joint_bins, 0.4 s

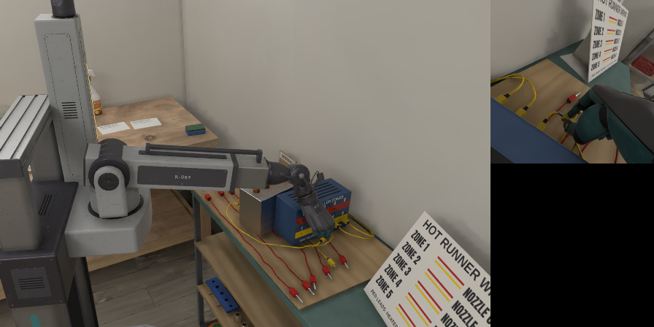R joints -2 82 78 -24 -61 77, 693 -30 921, 13 22 -97, 46 -88 -14, 0, tips 18 43 121, 19 61 122, 7 33 70, -8 28 64, -17 31 56. Torso joints 704. Base. Camera 249 -1257 1884, 13 87 -48, 99 -14 1

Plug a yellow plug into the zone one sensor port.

138 125 110 161 160 60 0 130 135 122 130 120 122 128 128 128 128 128 128 128 128 128 128 128 128 128
